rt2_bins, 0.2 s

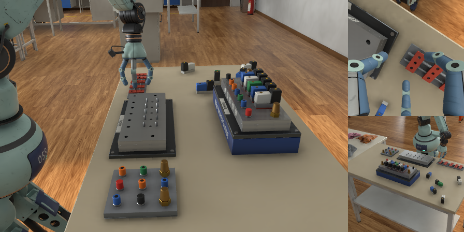R 329 331 880, -1 -21 -98, 6 97 -21, 80, tips 0 -49 146, 41 24 146, -41 24 146. Base. Camera 381 -812 1294, 7 89 -44, 100 -9 -2

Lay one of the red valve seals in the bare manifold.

0 127 127 119 128 128 128 110 128 128 128 128 128 128 128 128 128 128 128 128
